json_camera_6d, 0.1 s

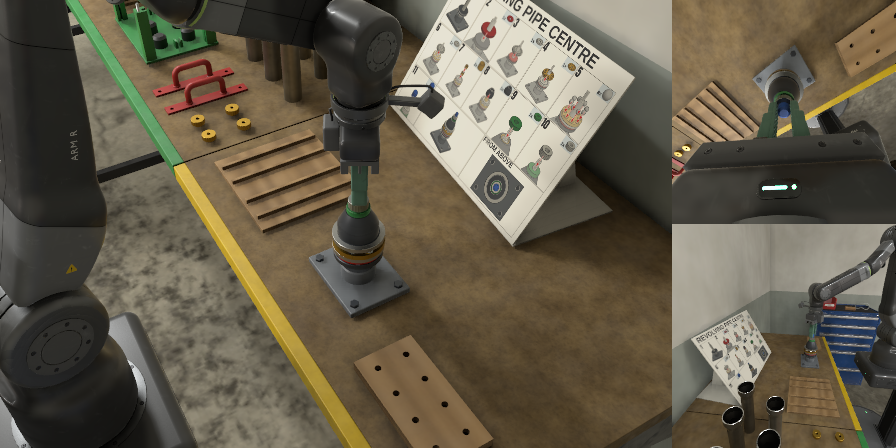R 31 -45 966, 2 72 69, -2 69 -72, 17. Base. Camera 809, -2 -72 -69
{"arm": {"position": [0.031, -0.045, 0.966], "rotation": [1.000, 0.000, -0.026, -0.019, 0.694, -0.720], "gripper": 0.017}, "base": [0.000, 0.000, 0.000]}

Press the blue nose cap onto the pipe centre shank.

{"arm": {"position": [0.031, -0.045, 0.966], "rotation": [1.000, -0.001, -0.025, -0.018, 0.693, -0.721], "gripper": 0.035}, "base": [0.000, 0.000, 0.000]}
